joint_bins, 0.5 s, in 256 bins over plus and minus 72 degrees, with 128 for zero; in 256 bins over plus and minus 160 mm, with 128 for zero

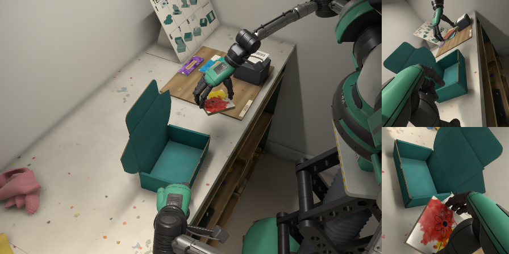R joints 49 79 -65 124 64 -43 16, 421 -227 146, 1 1 -100, 83 55 1, 96, tips 18 -10 123, 22 101 124, 3 101 123, -12 100 122, -28 105 102. L joints 69 66 -85 90 140 -57 -88, 455 212 151, 4 -32 -95, -7 95 -32, 45, tips 15 -6 122, 15 -88 122, 6 -44 74, -10 -40 66, -22 -39 60. Torso joints 333. Base. Camera 373 690 906, 10 -71 -70, -99 -16 2

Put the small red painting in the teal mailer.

142 95 121 107 148 117 86 216 128 128 128 128 128 128 128 128 128 128 128 128 128 128 128 128 128 128 128 128 128 128 120 128 128 128 128 128 128 128 128 128 128 128 128 128 128 128 128 128 128 128
